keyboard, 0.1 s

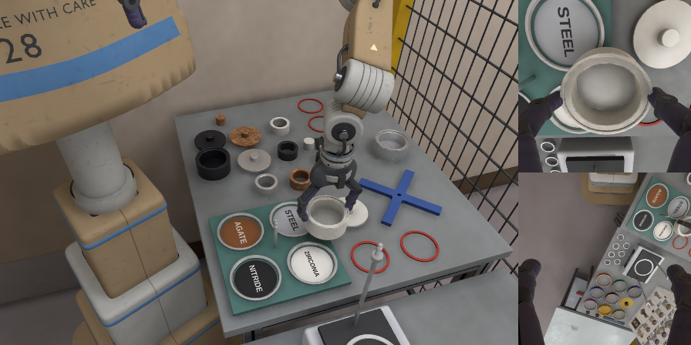R -178 155 341, 0 100 0, 78 0 63, 126, tips 0 -74 146, 0 74 147. L 138 643 558, -1 100 0, 96 1 29, 83, tips 0 51 146, 0 -48 147. Base. Camera 740, -1 69 72, 100 1 0

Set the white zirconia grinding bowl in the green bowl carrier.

L> a3 f1 s13 q2 x15
